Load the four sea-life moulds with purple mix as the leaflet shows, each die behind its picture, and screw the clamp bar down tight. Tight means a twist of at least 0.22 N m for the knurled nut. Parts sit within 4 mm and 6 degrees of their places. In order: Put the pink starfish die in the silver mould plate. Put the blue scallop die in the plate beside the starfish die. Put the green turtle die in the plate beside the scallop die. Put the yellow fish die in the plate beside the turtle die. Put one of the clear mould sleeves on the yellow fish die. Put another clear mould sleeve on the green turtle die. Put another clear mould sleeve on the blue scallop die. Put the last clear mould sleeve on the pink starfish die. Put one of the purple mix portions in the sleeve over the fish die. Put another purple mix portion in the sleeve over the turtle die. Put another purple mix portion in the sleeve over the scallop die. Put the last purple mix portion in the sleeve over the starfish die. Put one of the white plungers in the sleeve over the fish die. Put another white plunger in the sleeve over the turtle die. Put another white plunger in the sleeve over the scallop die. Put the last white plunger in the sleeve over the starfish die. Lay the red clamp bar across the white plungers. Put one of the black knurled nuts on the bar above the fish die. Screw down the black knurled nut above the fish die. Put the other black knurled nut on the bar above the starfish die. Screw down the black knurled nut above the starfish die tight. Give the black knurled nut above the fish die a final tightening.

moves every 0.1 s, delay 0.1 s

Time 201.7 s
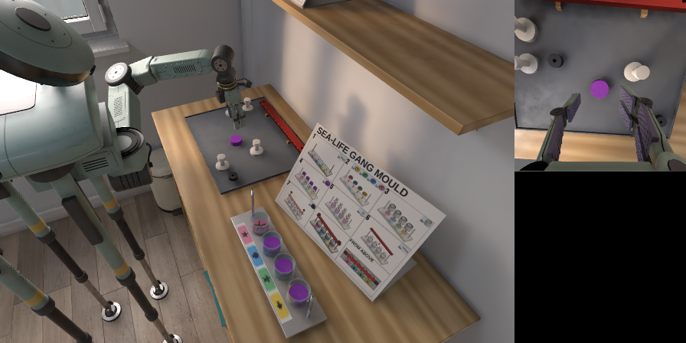C546 R483685495508600504547500412065e390646497

R500497500498500505500
hold
hold
hold
R500509500
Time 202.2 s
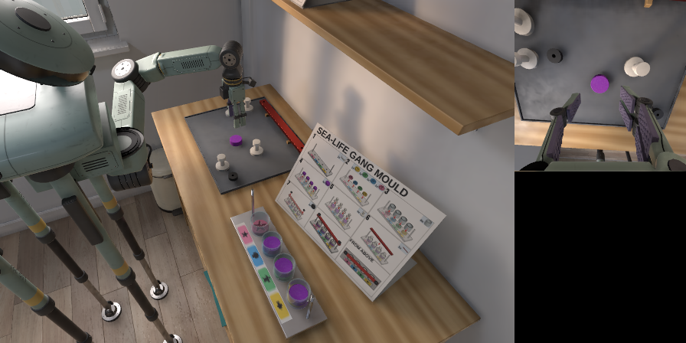C546 R483684495500600500547500412065e395643498

R499519500500500500503
R498531500
R497537499
R497535499500500499495
R498527499
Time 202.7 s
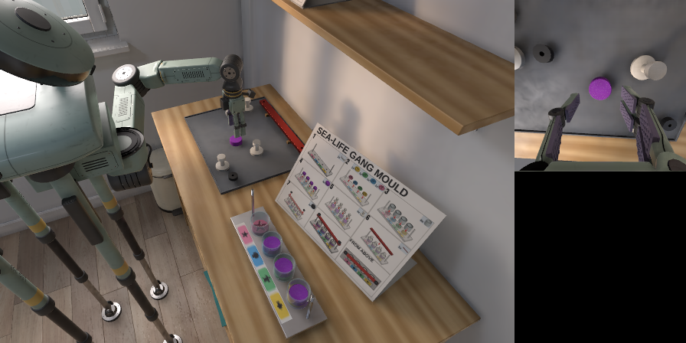C546 R482697495499600500547500412068e393649499

R499515499
R499507500
hold
R500500500
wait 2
R501503500
